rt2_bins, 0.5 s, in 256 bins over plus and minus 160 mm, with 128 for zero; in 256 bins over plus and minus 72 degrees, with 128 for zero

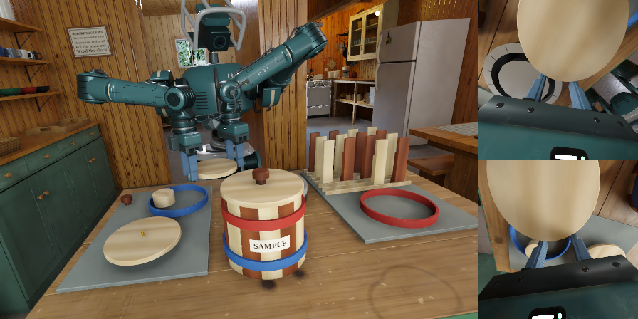R 466 -105 114, 0 -2 -100, 90 44 0, 45. L 400 29 115, -1 1 -100, -90 -44 0, 45. Base. Camera 1155 -17 372, -95 7 -32, 10 99 -8

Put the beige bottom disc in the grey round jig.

0 135 179 128 128 128 135 151 127 175 127 128 128 136 152 128 128 128
